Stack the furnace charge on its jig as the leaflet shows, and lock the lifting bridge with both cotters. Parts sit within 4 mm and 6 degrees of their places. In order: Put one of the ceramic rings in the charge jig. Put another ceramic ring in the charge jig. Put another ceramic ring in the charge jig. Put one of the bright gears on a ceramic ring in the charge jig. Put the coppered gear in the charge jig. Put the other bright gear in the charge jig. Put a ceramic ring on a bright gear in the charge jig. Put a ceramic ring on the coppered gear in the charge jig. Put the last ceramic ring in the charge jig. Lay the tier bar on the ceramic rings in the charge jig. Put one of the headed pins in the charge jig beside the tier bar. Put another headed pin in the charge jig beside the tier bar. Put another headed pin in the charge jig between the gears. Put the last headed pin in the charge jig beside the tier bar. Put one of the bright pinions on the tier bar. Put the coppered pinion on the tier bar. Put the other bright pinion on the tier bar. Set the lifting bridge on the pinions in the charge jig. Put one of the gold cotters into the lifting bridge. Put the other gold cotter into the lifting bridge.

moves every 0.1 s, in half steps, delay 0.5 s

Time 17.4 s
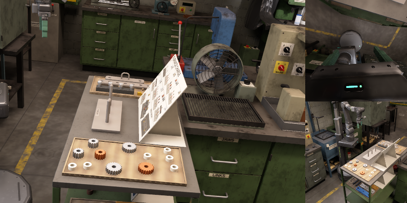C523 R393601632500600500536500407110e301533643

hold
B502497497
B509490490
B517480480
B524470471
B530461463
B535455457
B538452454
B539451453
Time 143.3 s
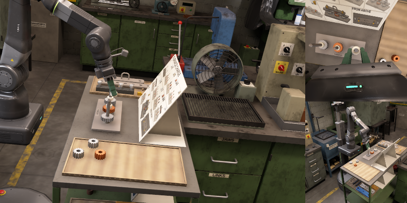C523 R477640584533594510528500404027e383533600

hold
hold
hold
hold
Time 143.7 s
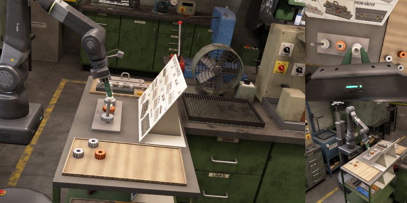C523 R475643586534594509526500403027e382533600

R500500500
R501500498
R501500498
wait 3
R498502499
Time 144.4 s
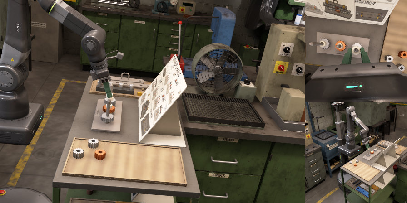C523 R474644586534594509526500403027e383533600

R496504499
R497508497
R497510497
R498512499
R499514502
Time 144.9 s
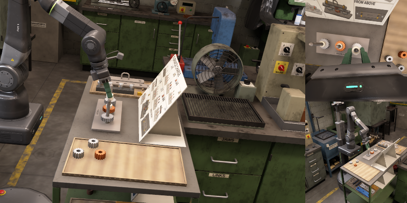C523 R475644586534594509526500403027e383533600

R499516502
R498520499
R499524497
R498530499
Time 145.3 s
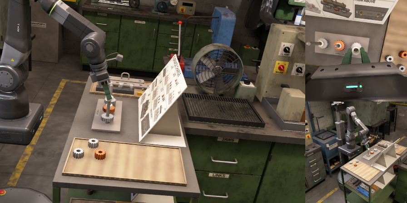C523 R474647585534594509526500403027e384533600

R496532499
R496534500
R496534500
R497534501
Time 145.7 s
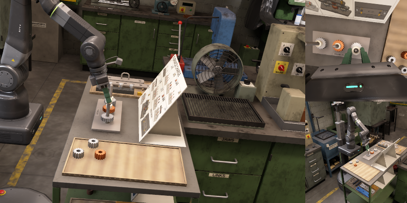C523 R474651585534594509526500403027e388534600

R498532499
R498526499499500502500
R498518499
R498512499
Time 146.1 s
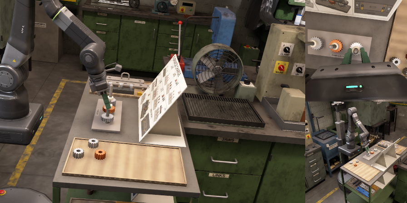C523 R474659586534594509526500403027e393535600

R498506499
R498502499
hold
hold
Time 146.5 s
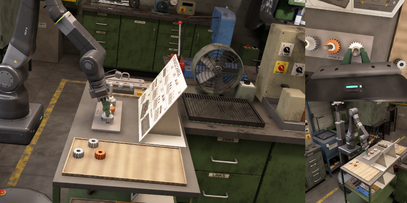C523 R474665585533594509526500403027e399537599

R498502499
R499504497500500500515
hold
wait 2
R499498502
